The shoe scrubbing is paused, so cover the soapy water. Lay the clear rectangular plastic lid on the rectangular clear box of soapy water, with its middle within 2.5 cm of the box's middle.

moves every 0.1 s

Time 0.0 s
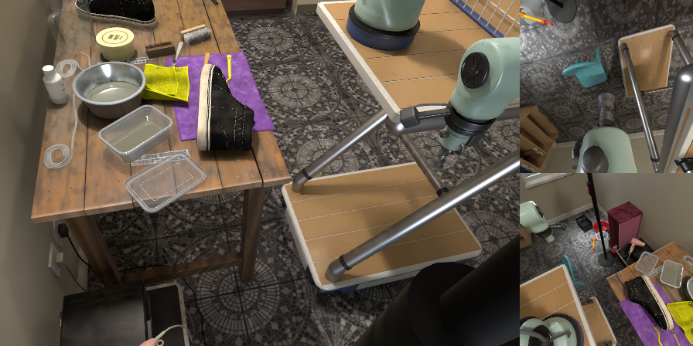C550 R590617359500600500476500597040e599486406

R501499501
R499499501
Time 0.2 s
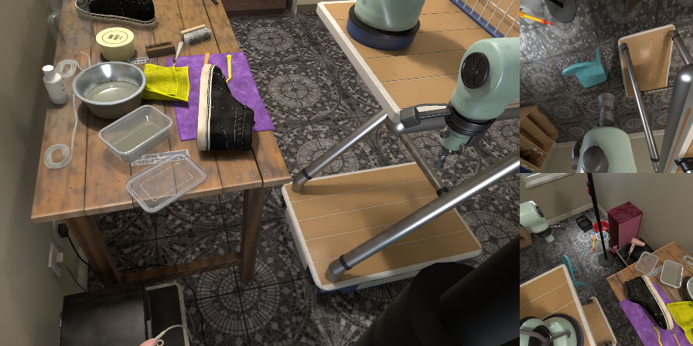C550 R590617359500600500476500597040e599486406

R498500501
R495500501
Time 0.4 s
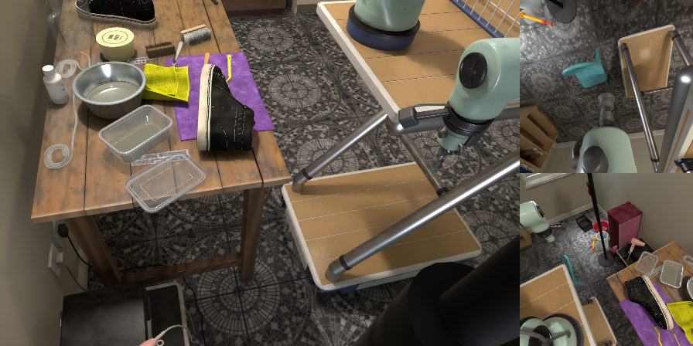C550 R590617359500600500476500597040e599487406

R491500502
R486500503
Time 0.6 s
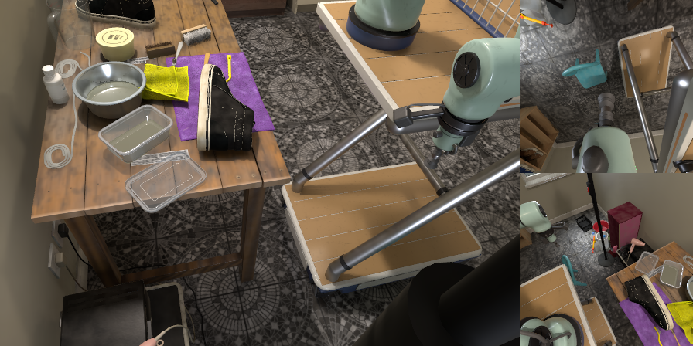C550 R587617359500600500476500597040e598487405

R482500505
R479499506
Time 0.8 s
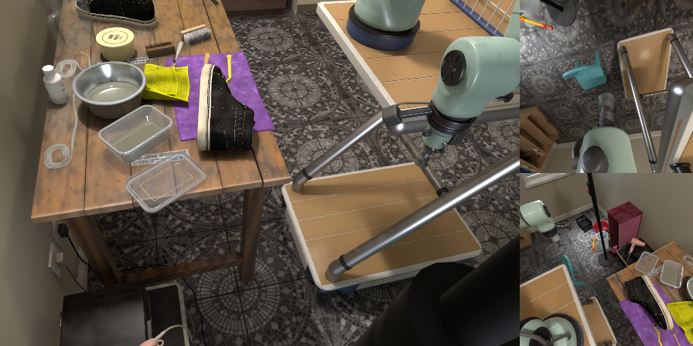C550 R582617360500600500476500597040e595486405

R476499506
R472499506
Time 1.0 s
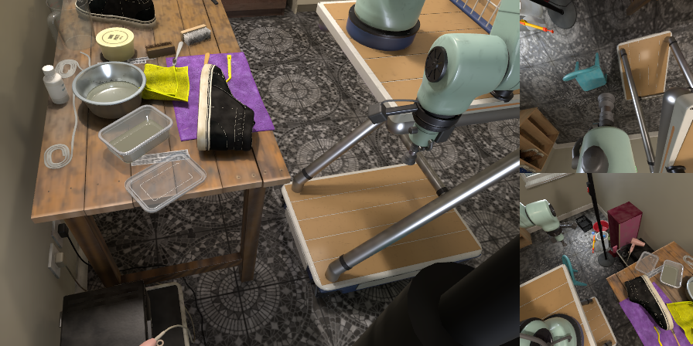C550 R577617361500600500476500597040e592486405

R467500506
R464501507
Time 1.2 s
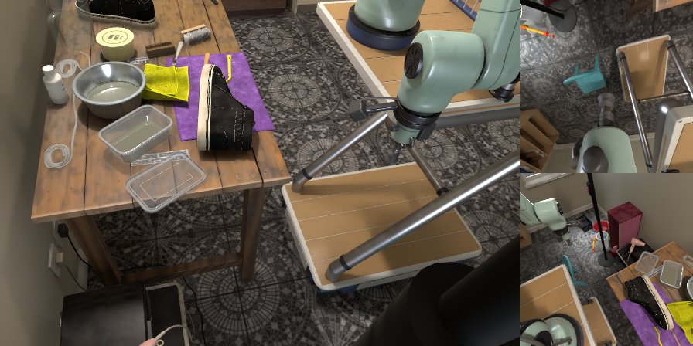C550 R568617362500600500476500597040e587486405

R462502508
R459502510
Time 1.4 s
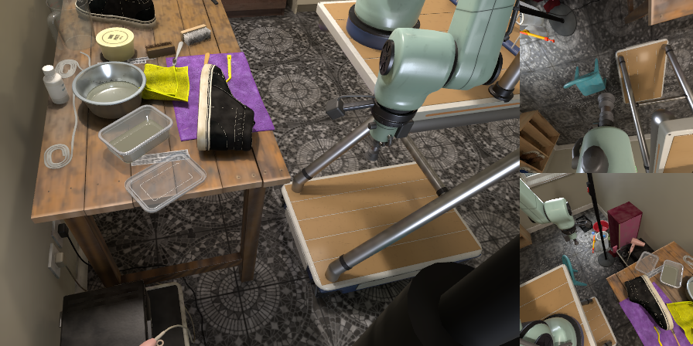C550 R560618363500600500476500597040e582487405

R457503512
R456503513
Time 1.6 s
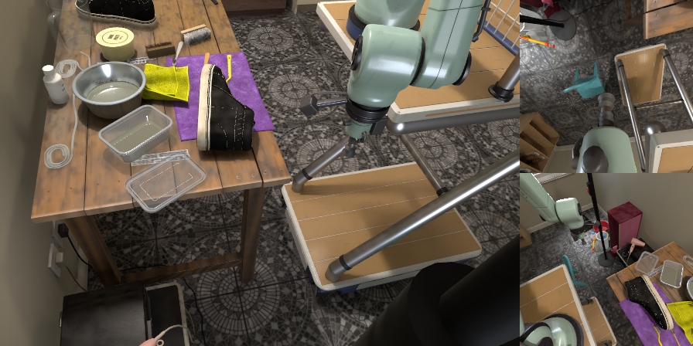C550 R550619366500600500476500597040e575487405

R455501513
R453501513
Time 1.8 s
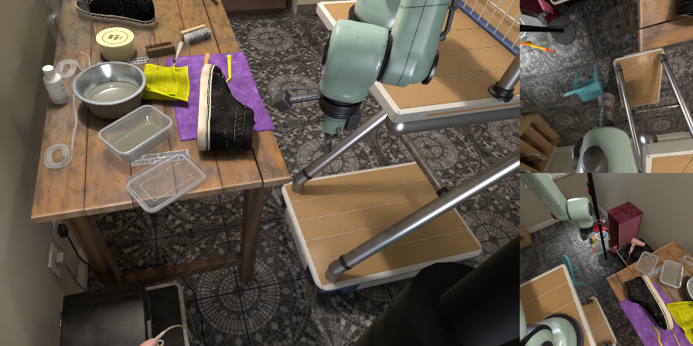C550 R539619368500600500476500597040e569488405

R452502512
R450503514
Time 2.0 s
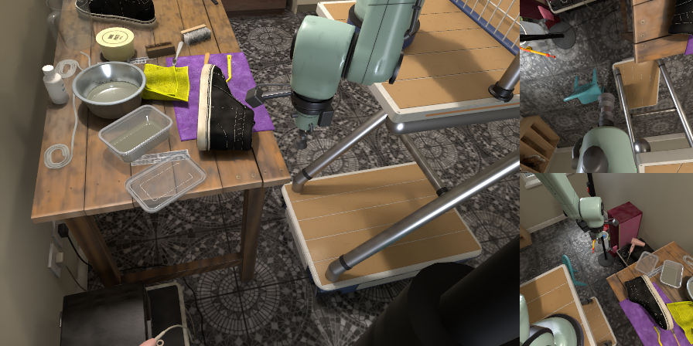C550 R528620370500600500476500597040e561489406

R449505518
R449507520
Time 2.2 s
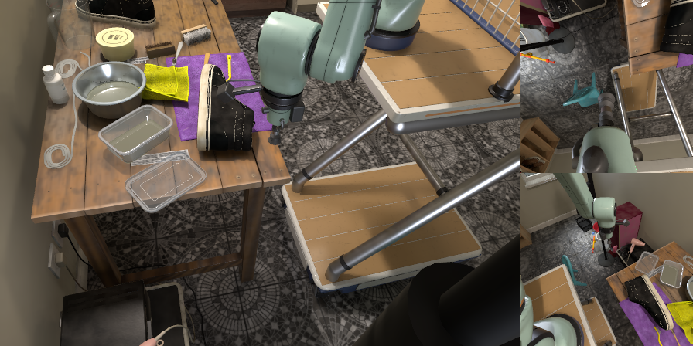C550 R519621373501600500476500597040e553491408

R449509519
R449512518
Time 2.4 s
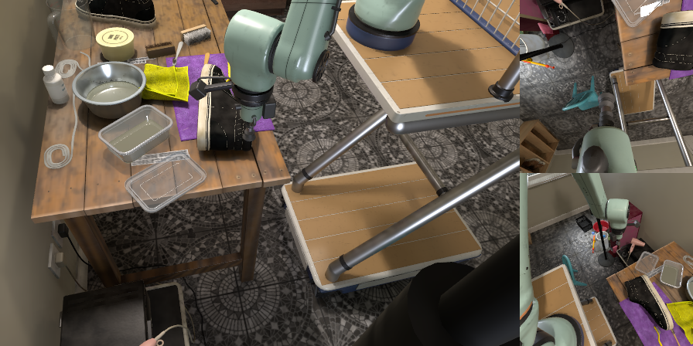C550 R504624378501600500476500597040e545494409

R450515518
R453516518
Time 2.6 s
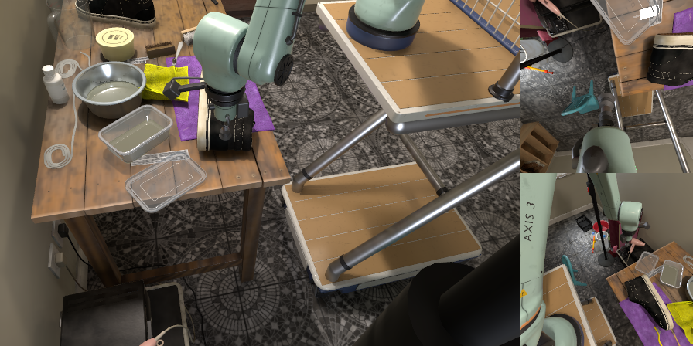C550 R493628381501600500476500597040e537499411

R456515518
R459516517
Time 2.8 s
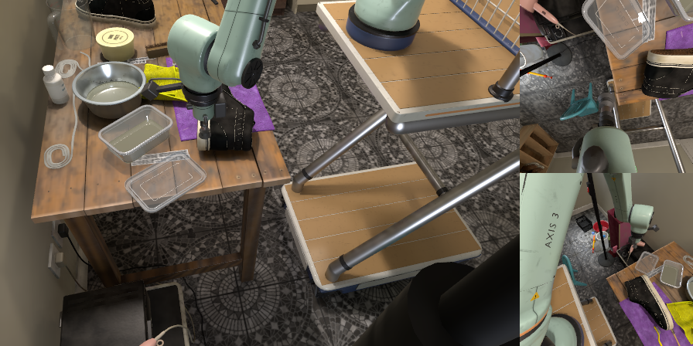C550 R483632385501600500476500597040e529503412

R462519516e469522511
R466522514
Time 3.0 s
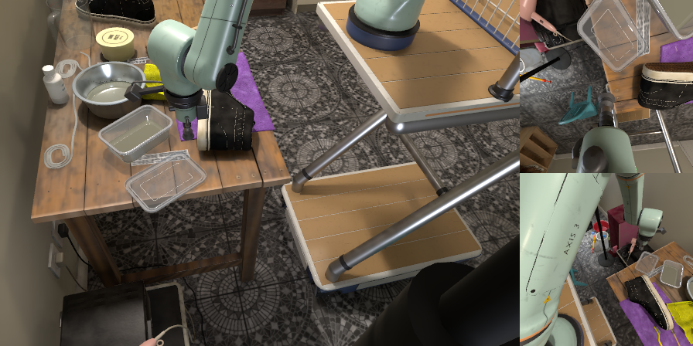C550 R476635387501600500476500597040e522508415

R471525512
R476527510
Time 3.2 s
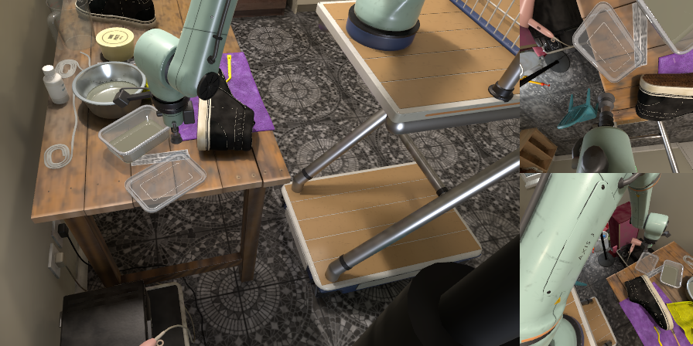C550 R469641390501600500476500597040e516514416

R479528510
R483527509
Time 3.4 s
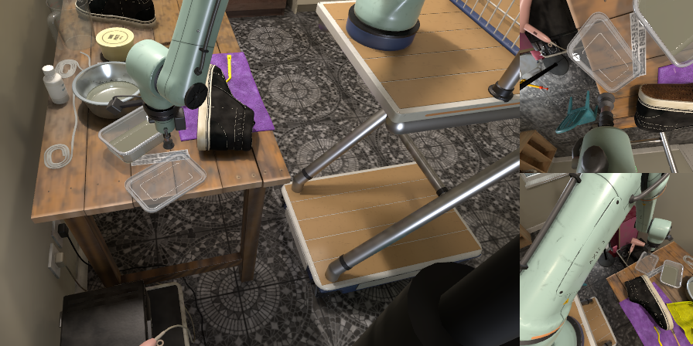C550 R463649392501600500476500597040e512520416

R487526506
R491523504
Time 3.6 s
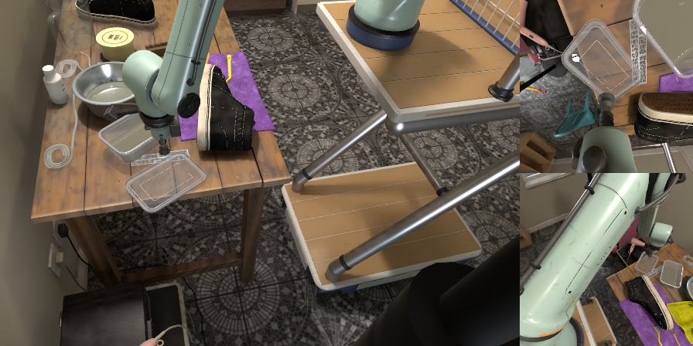C550 R461654393501600500476500597040e508526416

R494520503
R497516502
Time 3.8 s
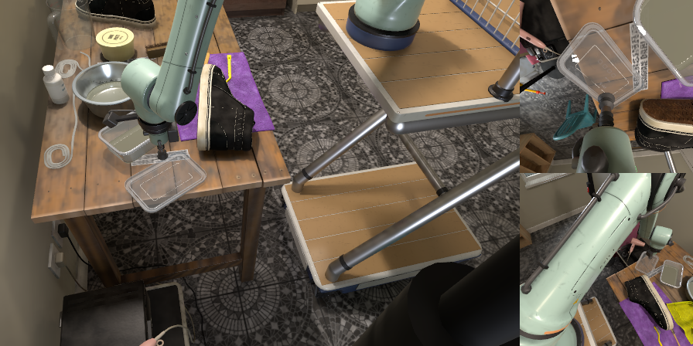C550 R459660394501600500476500597040e506530416

R499513501
R500509500
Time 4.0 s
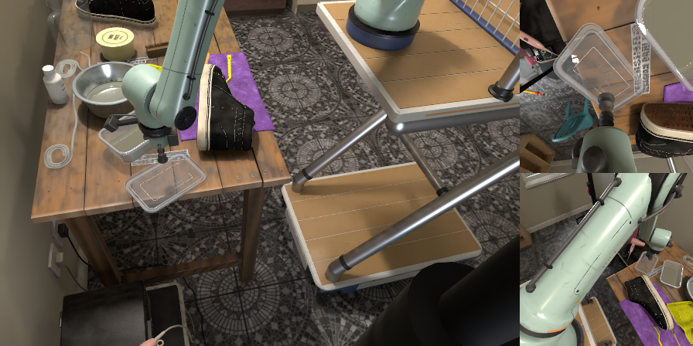C550 R459663394500600500476500597040e505533415

R500505499
R501502499
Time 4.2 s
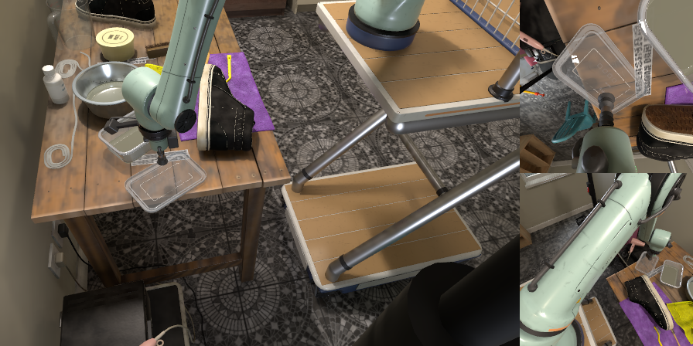C550 R459663394500600500476500597040e505534415

hold
hold
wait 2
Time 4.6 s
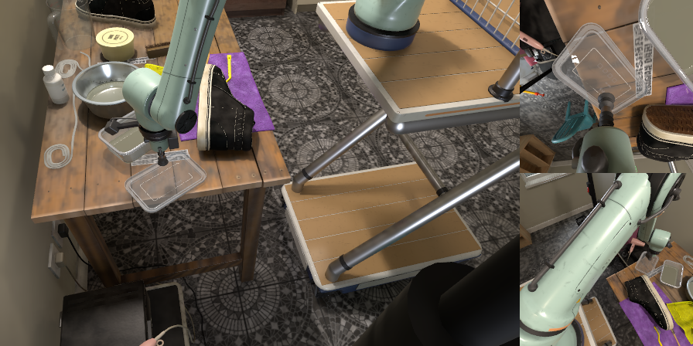C550 R459664393500600500476500597040e505535415

hold
R501498501
hold
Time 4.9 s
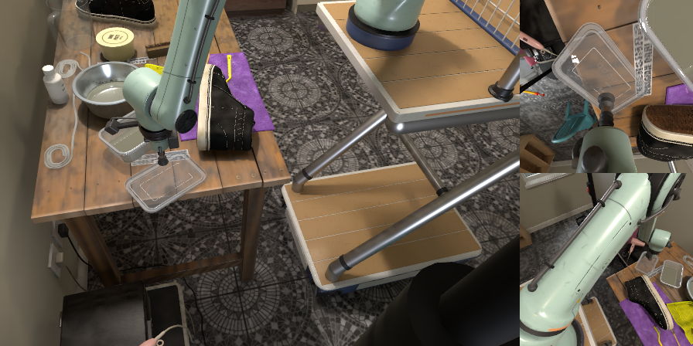C550 R459664394500600500476500597040e505535415

R501498501
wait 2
R501503498
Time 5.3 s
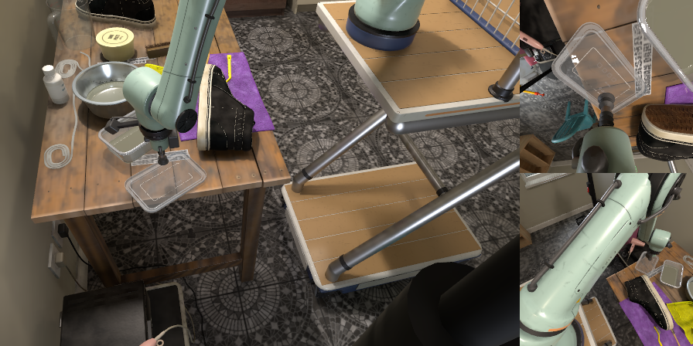C550 R459663394500600500476500597040e505534415

R501507496
R500513496
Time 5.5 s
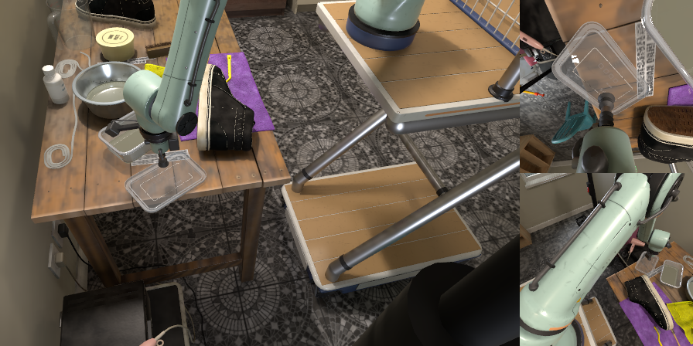C550 R459665393500600500476500597040e505536414

R500518496
R501520497
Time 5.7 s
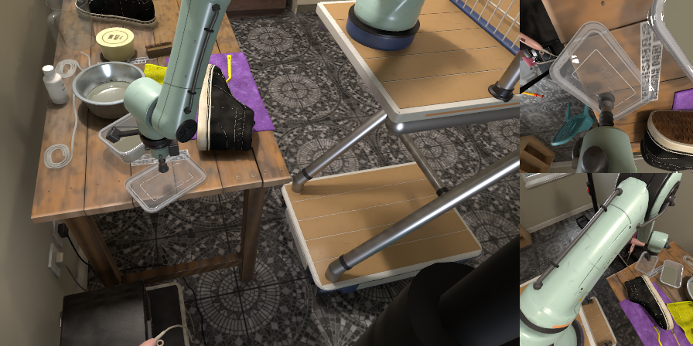C550 R459668392500600500476500597040e504540413

R502520498
R502515499
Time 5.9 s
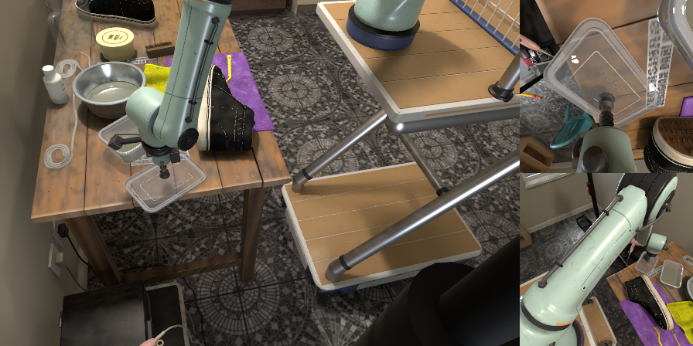C550 R459674391500600500476500597040e504544412

R501509500
R501504500
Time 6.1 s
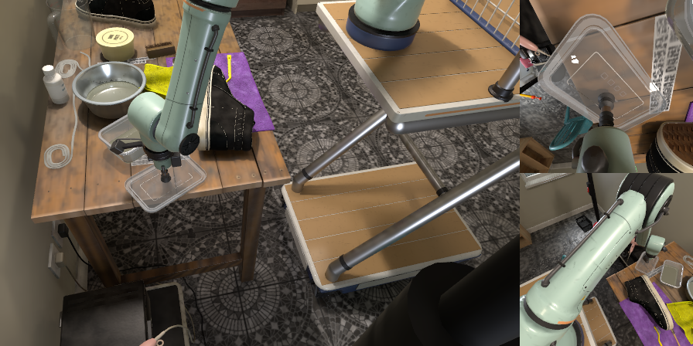C550 R459676391500600500476500597040e504546411

hold
hold
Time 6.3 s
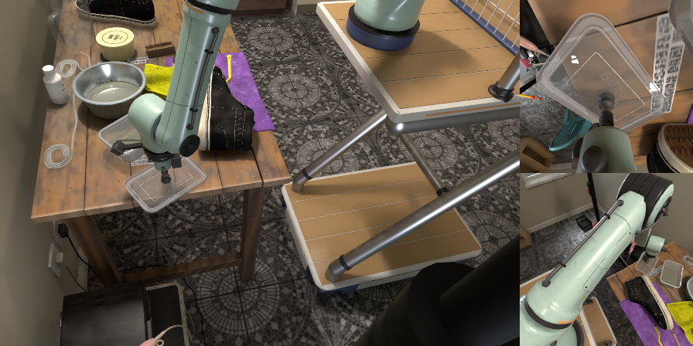C550 R459677391500600500476500597040e504547411

hold
R500500501500500500460
R500502501
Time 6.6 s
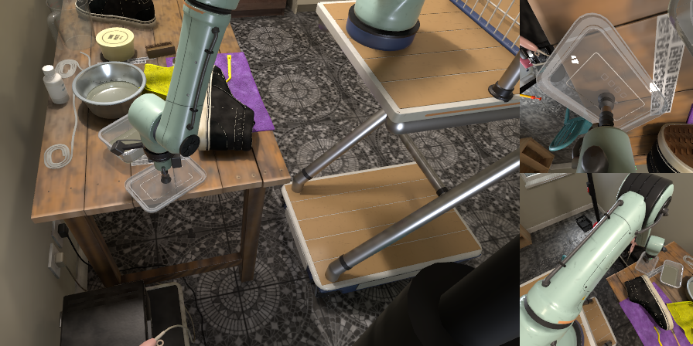C550 R459677391500600500476500597040e504547411

R500503501
R500502501
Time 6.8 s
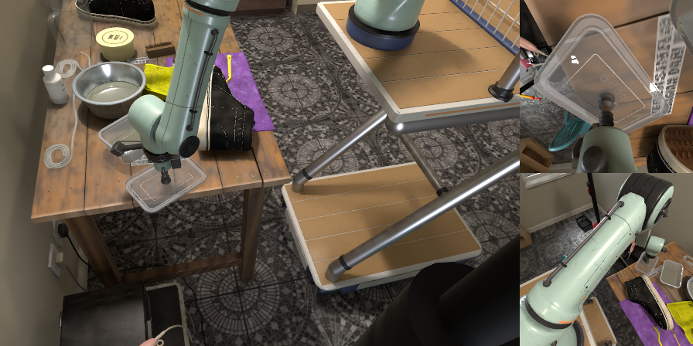C550 R459678391500600500476500597000e503548411

R501502501
R501502500
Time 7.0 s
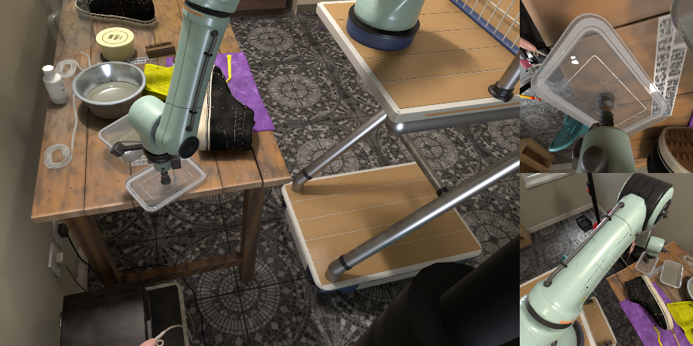C550 R459679392500600500476500597000e503548411

R501502500
R501501501
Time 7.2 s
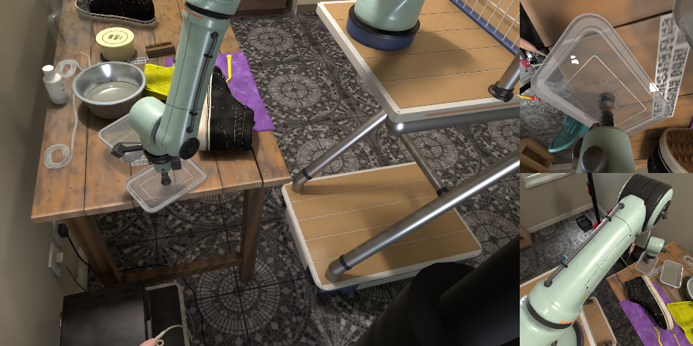C550 R459679391500600500476500597000e503549411

R501499500
hold
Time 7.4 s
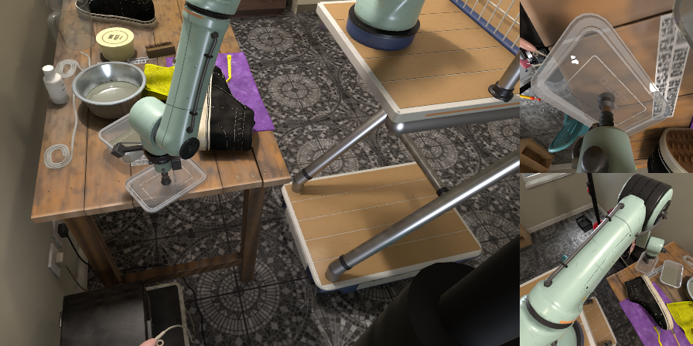C550 R459679391500600500476500597000e503549411

hold
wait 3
R501497501
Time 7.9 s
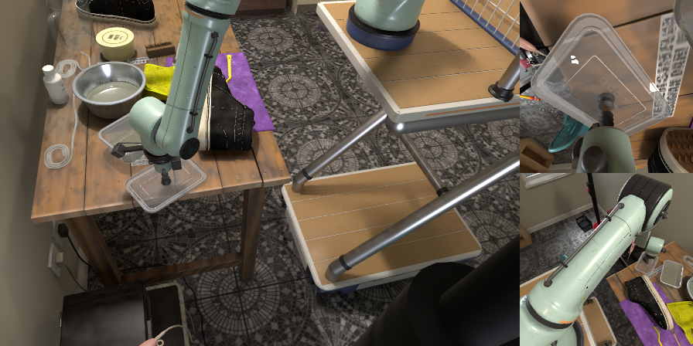C550 R459679391500600500476500597000e503549411

R502495501
R502492500
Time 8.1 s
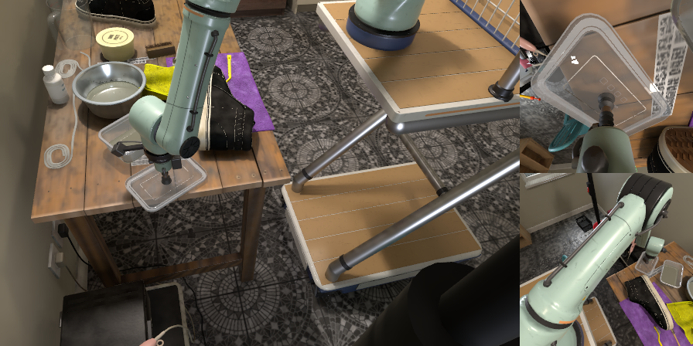C550 R459678392500600500476500597000e503548411

R501489500
R500485501
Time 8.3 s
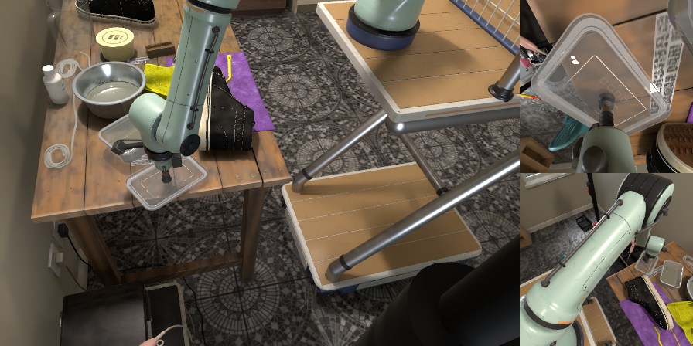C550 R460676392500600500476500597000e504546411

R500481501
R501478501
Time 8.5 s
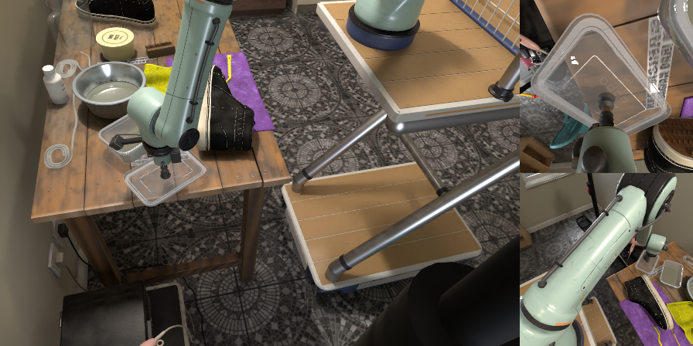C550 R459673392500600500476500597000e504542412

R499476501
R497474504500499500500
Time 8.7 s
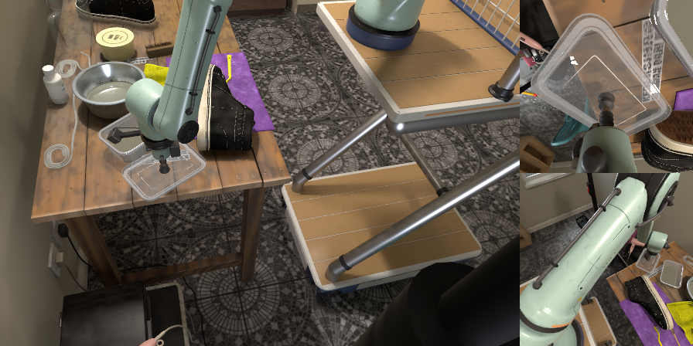C550 R459669392500600500476500597000e505538413

R495472508500497500500
R492473513500497500500
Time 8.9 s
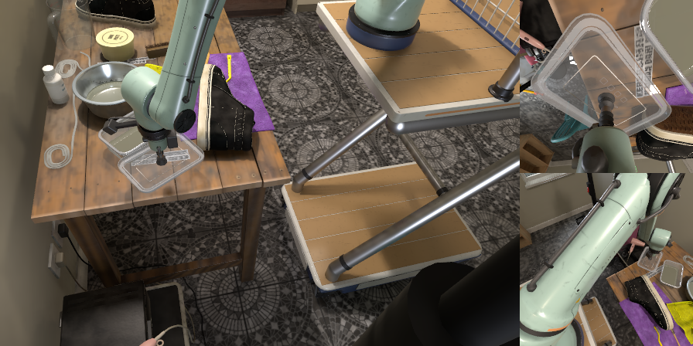C550 R458661394500600500474500596000e505533415

R490476517500498500500
R486482521500497500500
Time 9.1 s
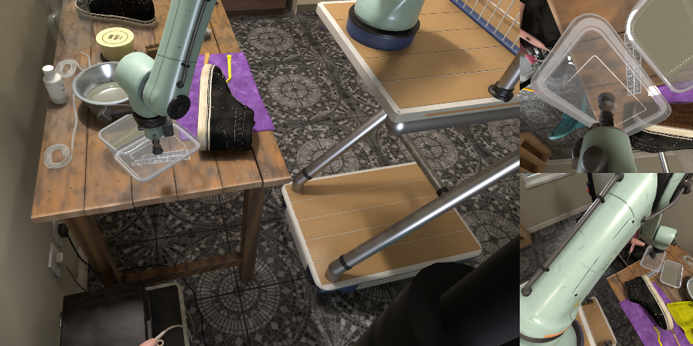C550 R456657396500600500472500596000e505529419

R484488524500497500500
R483494526500497500500
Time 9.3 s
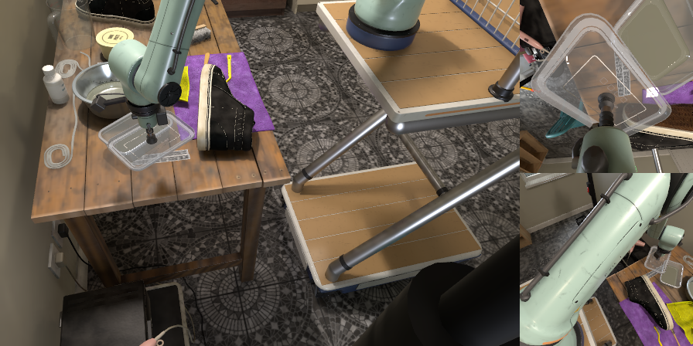C550 R452654402500600500470500595000e503528424

R484497526500497500500
R485500525500498500500
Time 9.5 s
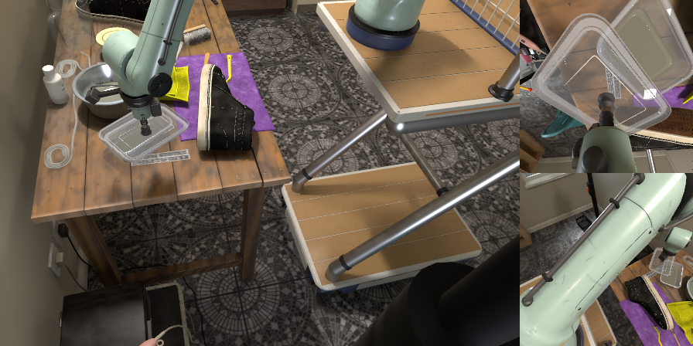C550 R448653408500600500467500595000e501528428

R486503524500498500500
R486506522500498500500
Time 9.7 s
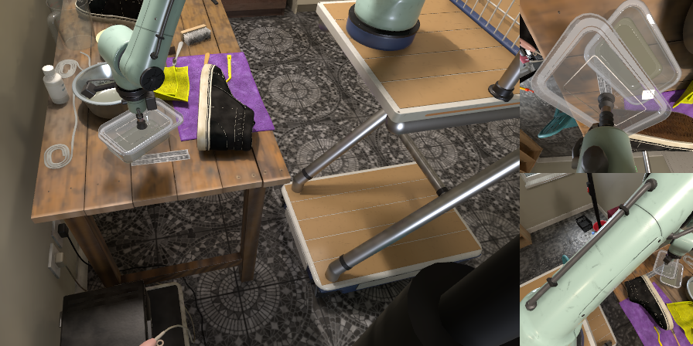C550 R444654413500600500466500594000e498529432

R487506520500498500500
R490506517
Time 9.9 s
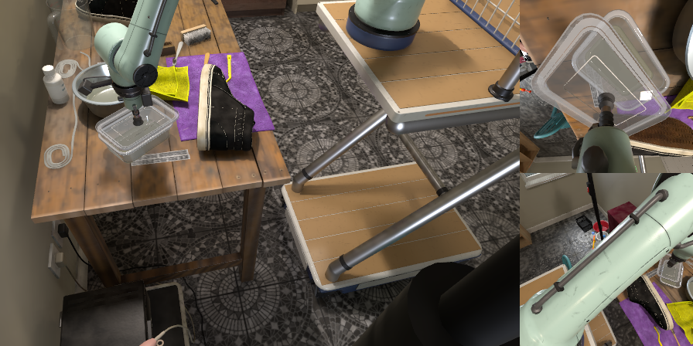C550 R441655418501600500465500593000e496532435

R492506514500499501500
R494507511
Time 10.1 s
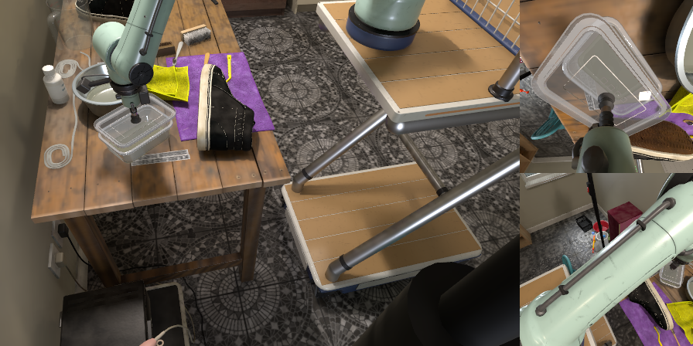C550 R439657421500600500464500593000e495533437

R496506508
R498504505
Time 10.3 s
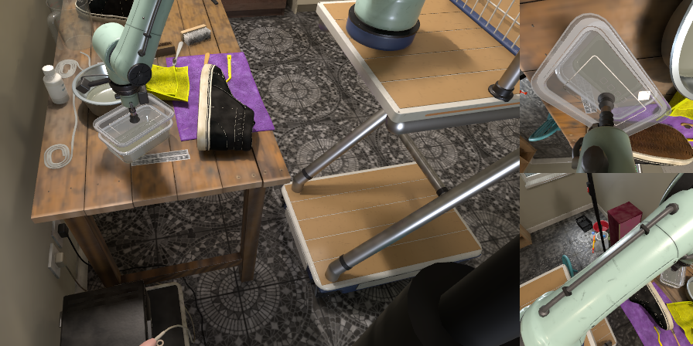C550 R438659423500600500464500593000e494535438

R500502503
hold
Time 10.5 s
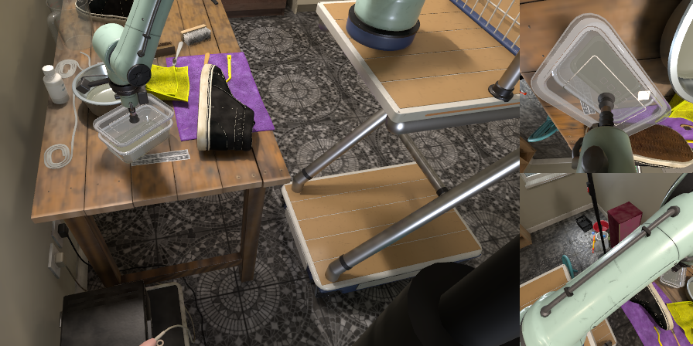C550 R437660423500600500464500593000e494536439

hold
hold
R500501500
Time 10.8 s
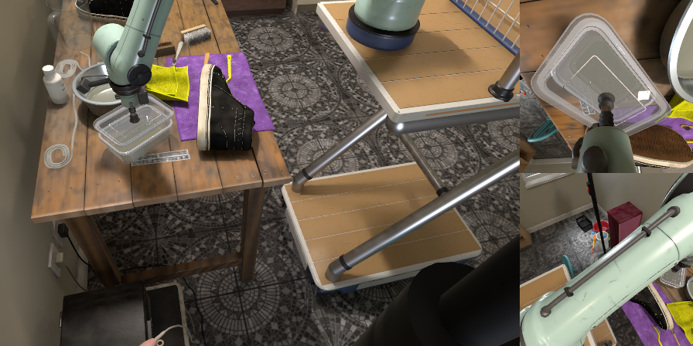C550 R437660424500600500464500593000e494536439

R500503499
R500504499
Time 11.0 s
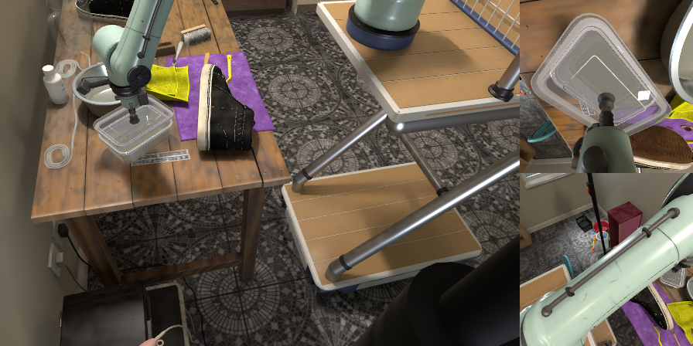C550 R437661423500600500464500593000e493536439

R500505500
R500505501
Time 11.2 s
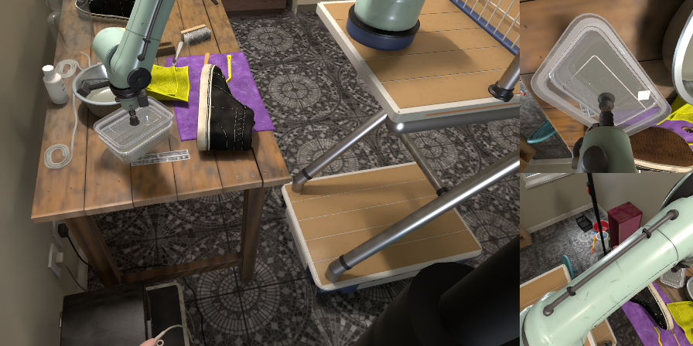C550 R437662423500600500464500593000e493538438

R501505501
R501505501
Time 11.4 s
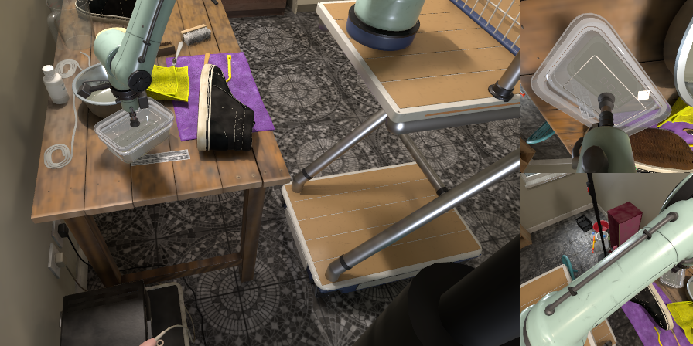C550 R437663424500600500464500593000e493539438

R500504500
R500503500
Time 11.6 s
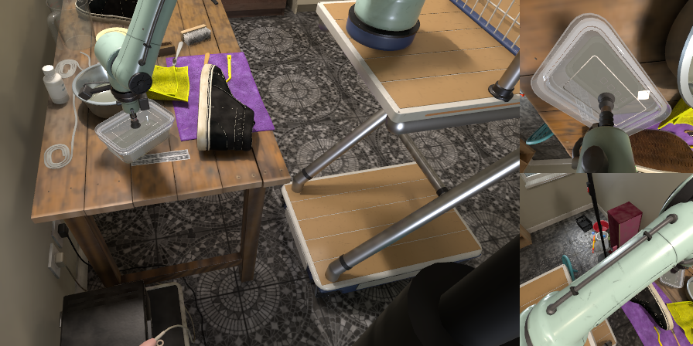C550 R437665424500600500464500593000e492540438

R501502500
R501502500
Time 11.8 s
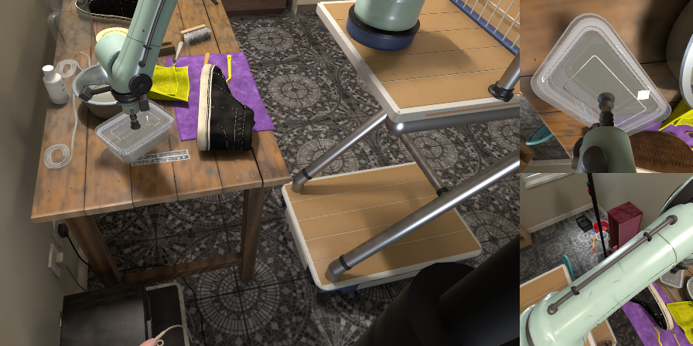C550 R437665424500600500464500593000e492540438

R501502500
R500501500
